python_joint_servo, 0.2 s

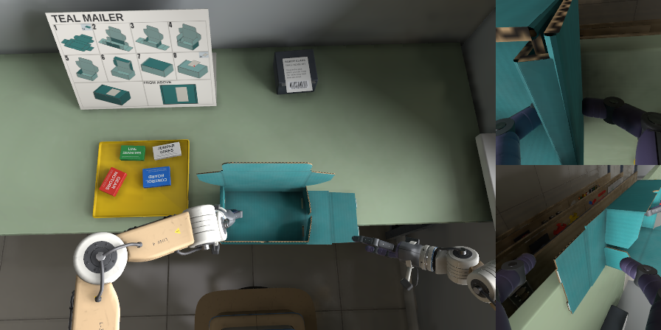R joints 65 80 -97 106 -19 27 48, 359 -294 862, 29 77 -56, 19 53 83, 87, tips 0 -53 146, 0 51 147. L joints 92 8 -109 87 -63 -17 76, 470 87 833, 34 -7 -94, 6 100 -6, 4, tips 0 9 129, 0 -11 129. Torso joints 480. Base. Camera 264 19 1930, 30 -1 -96, -4 -100 0
right.servo_j([1.134, 1.404, -1.694, 1.854, -0.337, 0.477, 0.833])
right.gripper.move(0.087)
right.move_thumb(0.000, -0.053, 0.146)
right.move_index(0.000, 0.051, 0.147)
left.servo_j([1.611, 0.139, -1.905, 1.521, -1.096, -0.300, 1.319])
left.gripper.move(0.004)
left.move_thumb(0.000, 0.009, 0.129)
left.move_index(0.000, -0.011, 0.129)
torso.move(0.480)
base.move(0.000, 0.000, 0.000)

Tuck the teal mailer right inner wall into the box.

right.servo_j([1.075, 1.418, -1.725, 1.836, -0.245, 0.497, 0.678])
right.gripper.move(0.078)
right.move_thumb(0.000, -0.046, 0.146)
right.move_index(0.000, 0.046, 0.147)
left.servo_j([1.610, 0.137, -1.905, 1.518, -1.096, -0.299, 1.319])
left.gripper.move(0.000)
left.move_thumb(0.000, -0.008, 0.114)
left.move_index(0.000, 0.011, 0.116)
